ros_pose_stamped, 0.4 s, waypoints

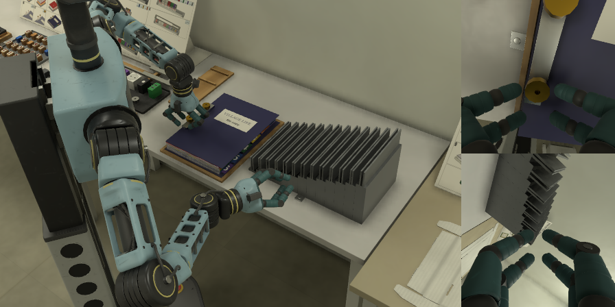R 443 -181 170, 96 23 -14, -5 65 76, 9, tips 19 -13 131, 19 13 131, -19 13 131, -19 -13 131. L 285 276 47, 0 0 -100, 75 -66 0, 33, tips 19 25 109, 19 -25 110, -19 -22 108, -19 21 108. Base. Camera 105 -1153 1211, 16 72 -67, 96 -27 -7
right_pose: {position: {x: 0.4426, y: -0.1808, z: 0.1700}, orientation: {x: 0.237, y: 0.716, z: 0.347, w: 0.557}}
right_gripper: {position: 0.0092}
right_thumb: {thumb_x: 0.0185, thumb_y: -0.0126, thumb_z: 0.1309}
right_index: {index_x: 0.0186, index_y: 0.0128, index_z: 0.1308}
right_middle: {middle_x: -0.0186, middle_y: 0.0130, middle_z: 0.1308}
right_ring: {ring_x: -0.0186, ring_y: -0.0129, ring_z: 0.1311}
left_pose: {position: {x: 0.2853, y: 0.2760, z: 0.0469}, orientation: {x: -0.912, y: -0.411, z: 0.001, w: 0.002}}
left_gripper: {position: 0.0334}
left_thumb: {thumb_x: 0.0186, thumb_y: 0.0245, thumb_z: 0.1092}
left_index: {index_x: 0.0186, index_y: -0.0250, index_z: 0.1096}
left_middle: {middle_x: -0.0186, middle_y: -0.0215, middle_z: 0.1077}
left_ring: {ring_x: -0.0186, ring_y: 0.0213, ring_z: 0.1076}
base: {forward: 0.0000, left: 0.0000, turn_left: 0.000}

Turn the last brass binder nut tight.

right_pose: {position: {x: 0.4426, y: -0.1807, z: 0.1700}, orientation: {x: 0.238, y: 0.716, z: 0.347, w: 0.557}}
right_gripper: {position: 0.0091}
right_thumb: {thumb_x: 0.0185, thumb_y: -0.0121, thumb_z: 0.1305}
right_index: {index_x: 0.0186, index_y: 0.0122, index_z: 0.1308}
right_middle: {middle_x: -0.0186, middle_y: 0.0131, middle_z: 0.1308}
right_ring: {ring_x: -0.0186, ring_y: -0.0123, ring_z: 0.1307}
left_pose: {position: {x: 0.2955, y: 0.2719, z: 0.0471}, orientation: {x: -0.733, y: -0.680, z: 0.003, w: 0.002}}
left_gripper: {position: 0.0319}
left_thumb: {thumb_x: 0.0186, thumb_y: 0.0241, thumb_z: 0.1092}
left_index: {index_x: 0.0186, index_y: -0.0240, index_z: 0.1091}
left_middle: {middle_x: -0.0186, middle_y: -0.0236, middle_z: 0.1086}
left_ring: {ring_x: -0.0186, ring_y: 0.0243, ring_z: 0.1086}
base: {forward: 0.0001, left: 0.0001, turn_left: 0.000}
